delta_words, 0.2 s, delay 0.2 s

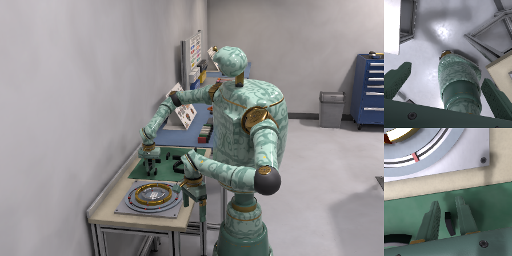R -251 886 1749, -1 100 0, -99 -1 11, 25. L -14 781 1178, 0 100 0, -52 0 86, 110. Base. Camera 1804, -1 35 94, 100 3 0

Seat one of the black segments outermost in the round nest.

R right 17 down 1 away 61 ccw 2 L right 0 tipaway 0
